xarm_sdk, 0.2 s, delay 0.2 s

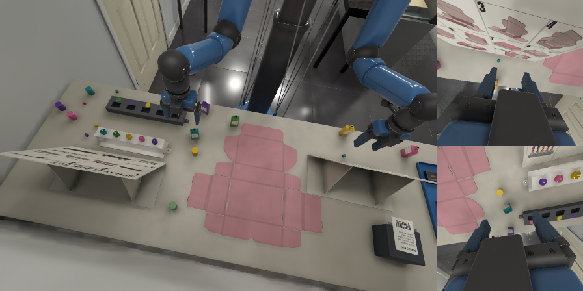R 528 -359 240, 0 0 -100, 0 -100 0, 94. L 474 307 207, 0 0 -100, 0 -100 0, 56. Base. Camera 899 -197 827, -44 -3 -90, -19 98 6
right.set_servo_cartesian([527.8, -358.9, 239.9, 180.0, 0.1, 0.0])
right.set_gripper_position(850)
left.set_servo_cartesian([474.1, 306.8, 207.2, 180.0, 0.1, -0.1])
left.set_gripper_position(506)
base.move(0.0, 0.0, 0.0)

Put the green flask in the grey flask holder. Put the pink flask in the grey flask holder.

right.set_servo_cartesian([527.0, -359.6, 240.1, 180.0, 0.0, 0.0])
left.set_servo_cartesian([473.1, 306.1, 207.8, 180.0, 0.0, -0.1])
base.move(7.2, 2.0, 0.1)
